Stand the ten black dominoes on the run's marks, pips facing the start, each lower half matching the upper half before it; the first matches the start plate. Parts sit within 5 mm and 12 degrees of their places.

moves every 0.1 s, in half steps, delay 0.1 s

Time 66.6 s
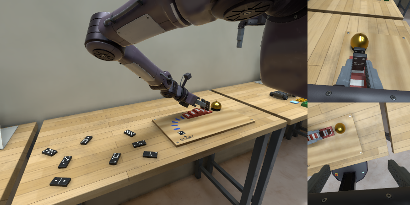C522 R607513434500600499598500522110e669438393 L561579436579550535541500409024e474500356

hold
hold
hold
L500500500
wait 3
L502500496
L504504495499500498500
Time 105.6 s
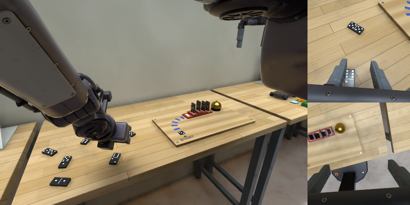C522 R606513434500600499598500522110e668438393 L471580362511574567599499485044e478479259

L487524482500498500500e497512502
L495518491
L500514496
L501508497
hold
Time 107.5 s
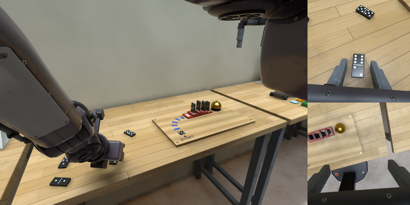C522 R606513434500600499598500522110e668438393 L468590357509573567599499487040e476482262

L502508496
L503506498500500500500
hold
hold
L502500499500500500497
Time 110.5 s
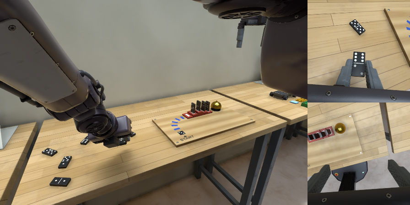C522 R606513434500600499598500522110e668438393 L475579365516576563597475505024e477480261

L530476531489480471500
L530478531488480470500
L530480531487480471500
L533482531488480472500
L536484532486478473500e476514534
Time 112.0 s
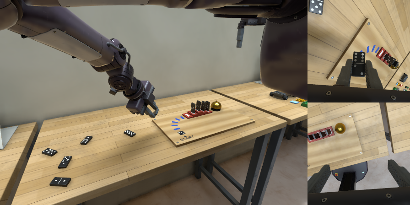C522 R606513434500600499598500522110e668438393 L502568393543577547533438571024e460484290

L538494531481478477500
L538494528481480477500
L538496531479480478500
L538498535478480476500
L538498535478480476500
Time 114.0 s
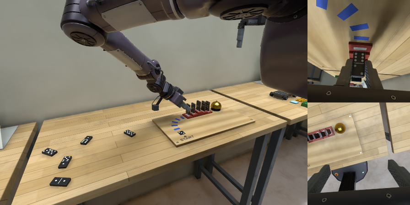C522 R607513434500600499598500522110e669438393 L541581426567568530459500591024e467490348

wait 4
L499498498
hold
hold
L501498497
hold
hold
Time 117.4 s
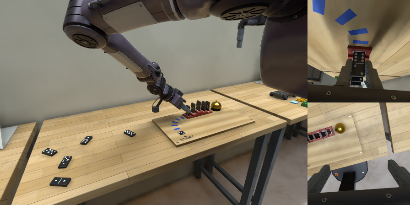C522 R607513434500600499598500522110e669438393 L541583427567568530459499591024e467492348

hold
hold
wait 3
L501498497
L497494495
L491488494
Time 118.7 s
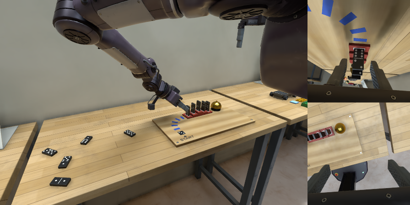C522 R607513434500600499598500522110e669438393 L536579425567568530459499591044e464489344

L499496498
L502498499
hold
L498496497
L490490492
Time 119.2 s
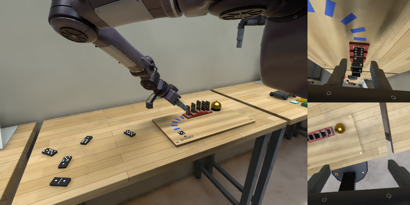C522 R607513434500600499598500522110e669438393 L534578424567568530459499591044e464488343

L483486487503500501500
L473482483507504503500
L463482478512510509500
L450484476518514515500
L445486475523516519500
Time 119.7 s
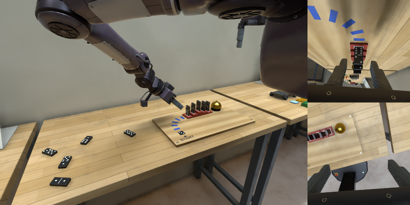C522 R607513434500600499598500522110e669438393 L528574421566569531463493593044e461486336

L446488477524518520500
L449494475523520519500
L449496475523520519500e493486466
L451496478524520520500
L457496480523520521500
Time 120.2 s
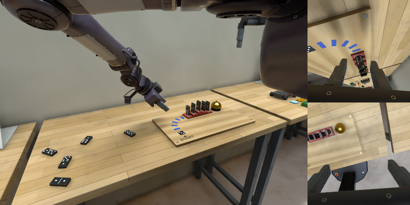C522 R606513434500600499598500522110e668438393 L512572415559572537483467593044e458482324

L460496480520518521500
L460494480521518520500
L459496478523520521500
L458496481521520522500
L456498482519520523500
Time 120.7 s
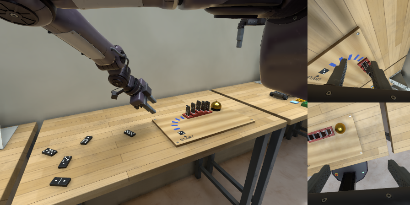C522 R606513434500600499598500522110e668438393 L500571410552574542508446584044e457481313

L459498483519520523500
L461498482519520523500
L461498482519520523500
L461500482519520523500
L461500482518520522500
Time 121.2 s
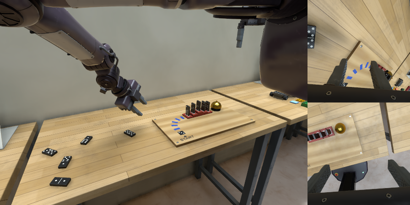C522 R606513434500600499598500522110e668438393 L488571405544576547536437568044e457482304

L460500480516520523500
L460502480517520525500
L461502482517522525500
L461502482516522526500
L461502482516520526500
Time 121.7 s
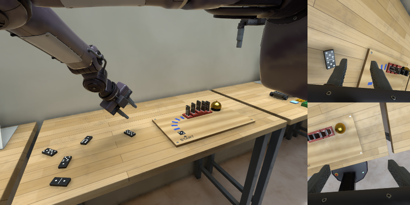C522 R606513434500600499598500522110e668438393 L476572401537577552562437547044e459483296

L458502481516520526500
L455502481516520526500
L457504480514520527500
L459504478514520527500
L461506482514520527500
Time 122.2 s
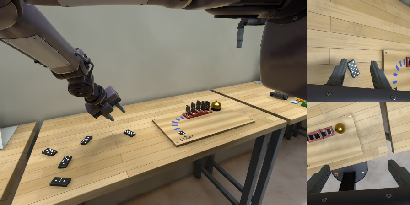C522 R606513434500600499598500522110e668438393 L463573396529577557583450524044e460484290

L460508480514520527500
L460508477512520528500
L458508477512520528500
L456510478512520528500
L455512481511520529500
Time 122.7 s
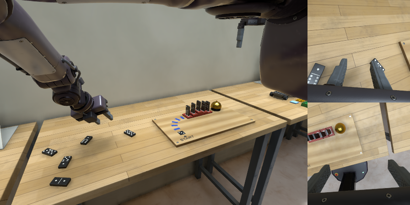C522 R606513434500600499598500522110e668438393 L451575391521575562596472501044e462483286

L452516480510518527500
L452520480508518525500
L456528478508514521500
L463530483506508513500
L477526486501504506500
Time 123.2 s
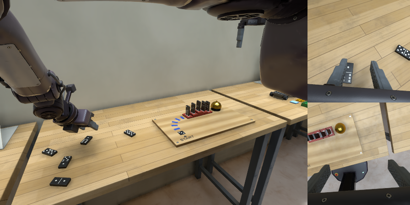C522 R606513434500600499598500522110e668438393 L438581386515573566598496482044e461483287

L489520493e491496527
L495516496
L501510497
hold
hold
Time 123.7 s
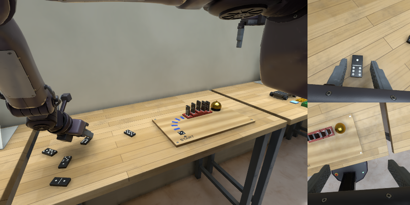C522 R606513434500600499598500522110e669438393 L434587384514573566598499480044e460482292

L502498499
hold
L502502499500500500497
L503506501
L501510502
L498514501501498502497
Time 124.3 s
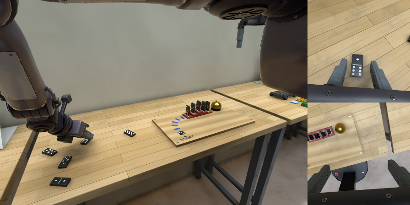C522 R606513434500600499598500522110e668438393 L434588384514573566598499480041e459483293

L500514500
L500510500
L500504500
L503502498
hold
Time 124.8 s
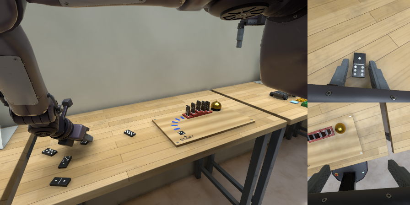C522 R606513434500600499598500522110e668438393 L433592385513573567598500481038e459484297

L503498498500500500503
L502496499500500500497
hold
hold
hold
L502498499500500500497
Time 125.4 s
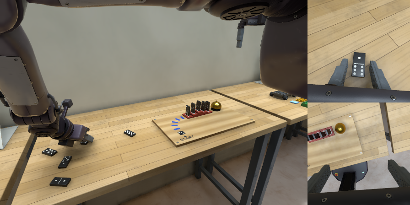C522 R606513434500600499598500522110e668438393 L433592385513573567598499481041e459484297

L502498499500500500497
hold
hold
hold
L503498498500500500497
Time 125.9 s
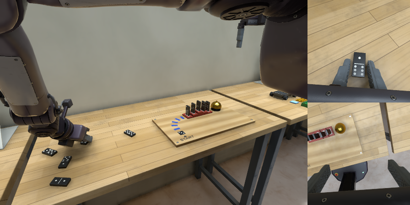C522 R606513434500600499598500522110e668438393 L433592385513573567598499481032e458484297

hold
L502496499500500500497
L502496499
L502496499501500502497
hold
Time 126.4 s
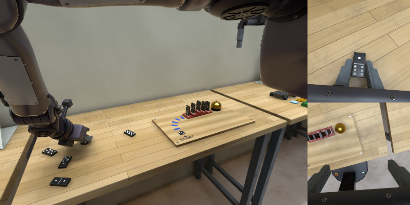C522 R606513434500600499598500522110e668438393 L433592385513573567598499481024e458484297

L503498498500500500497
hold
L502498499500500500497
L502498499
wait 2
L503486498
L506474499499500498500
L512464504499498494500
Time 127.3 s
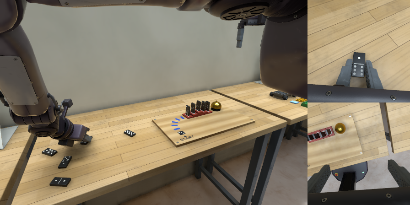C522 R606513434500600499598500522110e668438393 L433591384513573567598499481024e459483296

L519458507496492490500
L531456512494486483500
L543458516492482475500
L546462518489480471500
L546468518489480471500
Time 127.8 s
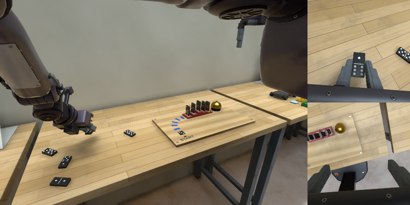C522 R606513434500600499598500522110e668438393 L440581387517574565598485491024e461482289

L543476516488480472500
L540478515488480472500
L543478516488480472500
L546480514488480472500
L545482517488480472500
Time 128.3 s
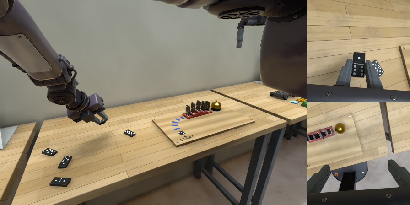C522 R606513434500600499598500522110e668438393 L451575392525576560590459514024e461482289

L544484518486480473500
L543486516484480474500
L543488516484480474500
L545490517484480474500
L546490514484480474500
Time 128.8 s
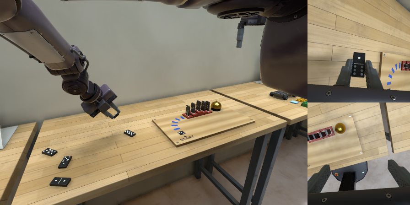C522 R606513434500600499598500522110e668438393 L463571397533577554572442537024e459482293

L544490515484480474500
L544490518483478475500
L546490518484478477500
L550492516484480477500
L550494516483480475500
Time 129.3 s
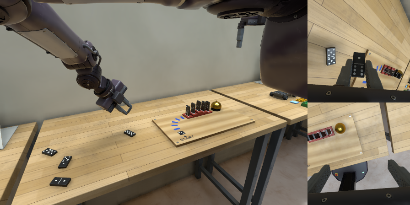C522 R606513434500600499598500522110e668438393 L475569401541577550547436560024e458482298

L546494518481480477500
L545496519481480477500
L545498517481480477500
L545496517479480478500
L548494517480480479500
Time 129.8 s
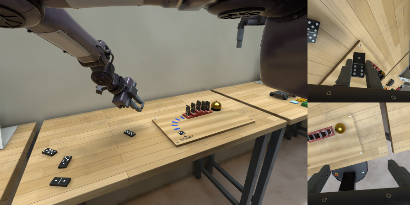C522 R606513434500600499598500522110e668438393 L488568406549575544519441578024e457482306

L550496516479480480500
L553500517477480479500
L552502520477480479500
L552502520479480480500
L554504519479480480500
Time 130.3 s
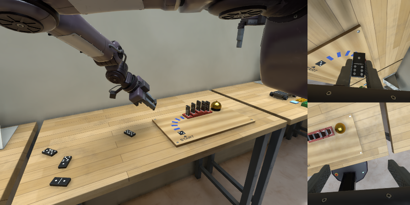C522 R606513434500600499598500522110e668438393 L502568411556573538492458591024e457484316

L556506519477480479500
L558512518476480480500
L557514521477482481500
L564518524477482481500e512516558
L568524524478482483500
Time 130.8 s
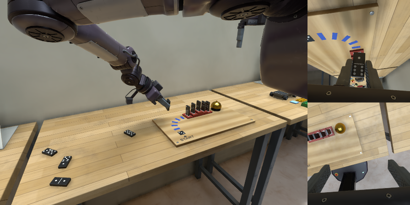C522 R606513434500600499598500522110e668438393 L517571417563570533469483594024e459488327

L561528523483488487500
L549532519489492493500
L536528513
L523522507
L512516504
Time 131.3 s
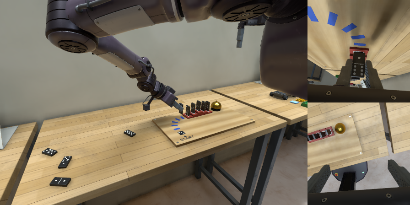C522 R607513434500600499598500522110e668438393 L532580423567568530459501591024e463494339

L507510500
L503504498
hold
hold
L501502497
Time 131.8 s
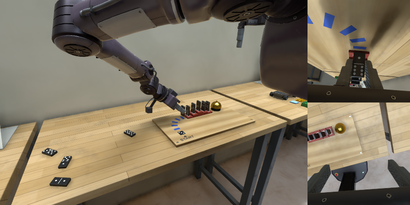C522 R607513434500600499598500522110e668438393 L534583424567568530459500591024e464495341

L501506497
L501506497
L501506497
L501506497
hold
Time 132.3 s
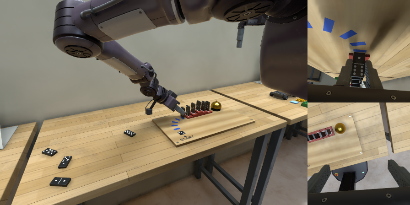C522 R607513434500600499598500522110e668438393 L534584423567568530459500591024e464496341

L500502500
hold
L501500497
L502500496
hold
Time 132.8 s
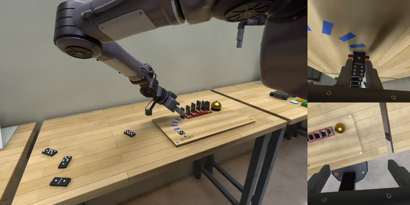C522 R607513434500600499598500522110e668438393 L533585423567568530459500591024e465496341

hold
L501500497
hold
L501502497
hold
L502498499
L502498499500500500500
hold
L501498497
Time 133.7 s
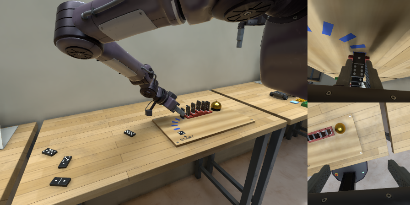C522 R607513434500600499598500522110e668438393 L533585423567568530459500591024e465497341

hold
hold
L502498499500500500520
hold
hold
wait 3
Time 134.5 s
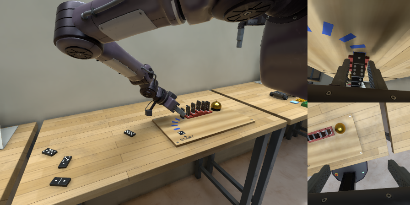C522 R607513434500600499598500522110e668438393 L533585423567568530459500591041e465497341

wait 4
L501498497
L497494495
L491490494
L486484492
L480478491
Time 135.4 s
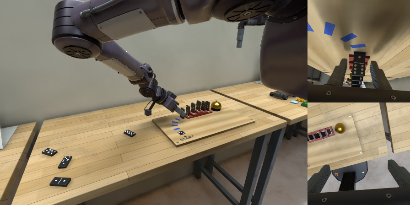C522 R607513434500600499598500522110e668438393 L532585423567568530459500591044e464496340

L479476489
L482478490
L490488495
hold
hold
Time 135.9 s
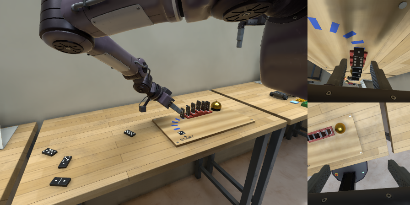C522 R606513434500600499598500522110e668438393 L527580421567568530459500591044e462493336

hold
L494492494
L485486488
L477484479500500504500
L469484472501502509500
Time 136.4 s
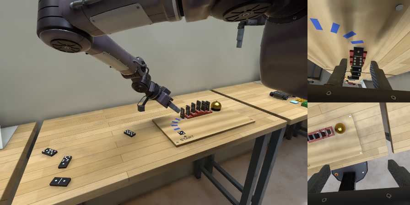C522 R607513434500600499598500522110e668438393 L525578420567568530459500591044e461492334

L455482462501502516500
L445480452499502522500
L440486445498504527500
L437492443498506532500
L437492443498506534500
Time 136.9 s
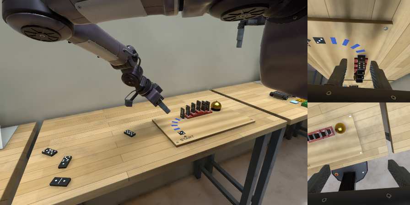C522 R606513434500600499598500522110e668438393 L512574409555578529461493592044e458486322

L438490442498506534500
L442492440496508535500
L442494440496508535500
L443496438496508535500
L443496438494508536500
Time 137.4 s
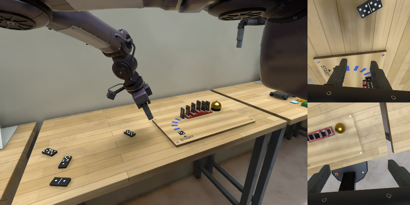C522 R606513434500600499598500522110e668438393 L494572393528593525471483594044e457483308

L444498443494506536500
L445498445494506536500
L443500441491508536500
L442500440491508536500
L443500438493508535500
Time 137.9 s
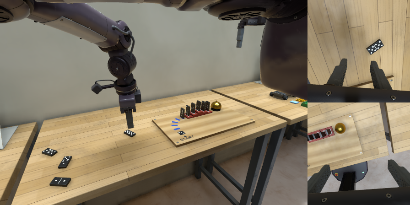C522 R606513434500600499598500522110e668438393 L477572377497598519484480597044e458481297

L443500438490508534500e509504469
L442504437490506534500
L442508437491506536500
L442512437489506535500
L445512437489506532500
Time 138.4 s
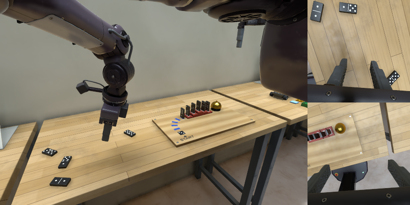C522 R606513434500600499598500522110e668439393 L460573361466593513497485599044e461481286

L442514437489506532500e512494467
L439514439489506532500
L443520441492506529500
L450526437491504524500
L458526446493504519500
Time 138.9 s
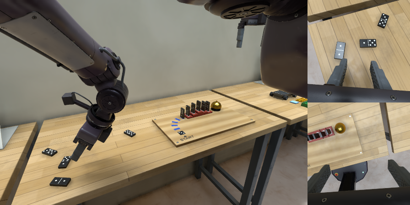C522 R606513434500600499598500522110e668438393 L443578344440580507506495600044e465478277

L467526457496502512500
L477524470500502507500
L485520483
L493516493500500500500
L499512498
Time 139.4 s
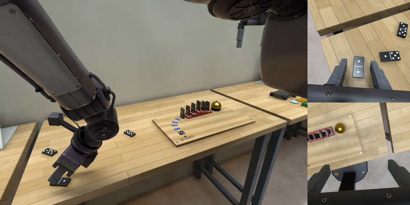C522 R606513434500600499598500522110e668438393 L434585334432573506508500600044e466474277

L503506501
hold
hold
hold
hold
L502506499500500500497
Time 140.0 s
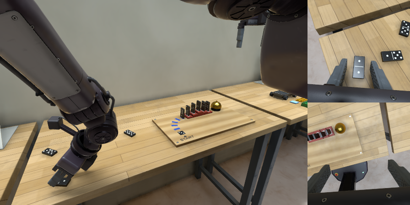C522 R606513434500600499598500522110e668438393 L434587334432573506508500600044e465474279

L502512499
L504514500
L503514498501500502500
L503512498501500502497
L503508498500500500497
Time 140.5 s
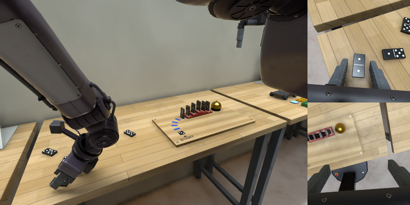C522 R606513434500600499598500522110e668438393 L434590334432573506508500600041e463476282

L502504499500500500496
L503504501
hold
hold
L502498496500500500497
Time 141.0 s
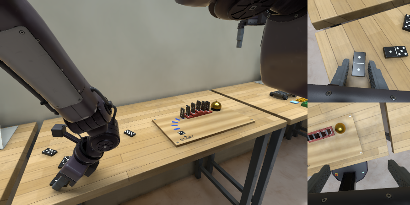C522 R606513434500600499598500522110e668438393 L434592334432573506508500600036e462477284

hold
L502498499500500500497
Le501508494
L502498499500500500497
hold
